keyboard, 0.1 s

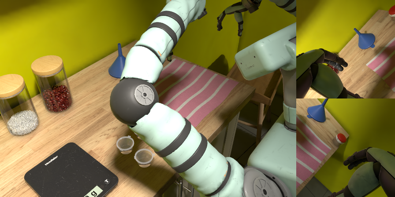R 277 482 960, 0 100 0, -75 0 66, 67, tips 13 -1 105, 18 79 106, 3 80 105. L 12 432 728, 0 100 0, 76 0 -66, 67, tips 13 1 105, 18 -79 106, 4 -79 105. Camera 666, -3 64 77, 100 4 0

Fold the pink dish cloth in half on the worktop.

R> a15 f13 w1 x19 thumb 0 3 0 index 0 -4 0 middle 0 -5 0 L> d4 f22 w5 x19 thumb 0 -3 0 index 0 4 0 middle 0 5 0
